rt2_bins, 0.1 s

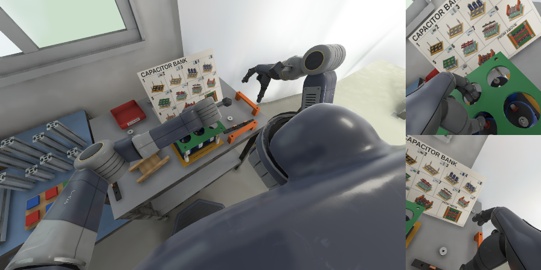R 361 -461 262, 18 12 -98, 97 -20 15, 96, tips 15 -9 124, 24 103 125, 6 102 125, -10 40 66, -21 39 59. L 420 -215 137, 3 -2 -100, -100 2 -3, 36, tips 15 -22 124, 24 -73 126, 7 -73 125, -10 -41 62, -22 -40 55. Base. Head -33 57. Camera 91 -41 627, 45 -30 -84, -55 -83 0

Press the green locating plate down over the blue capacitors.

0 128 129 127 128 128 128 0 128 128 128 128 128 128 128 128 128 128 128 128 128 128 128 128 128 128 128 128 128 157 128 128 128 128 128 128 128 128 128 128 128 128 128 128 128 128 128 128 128 128
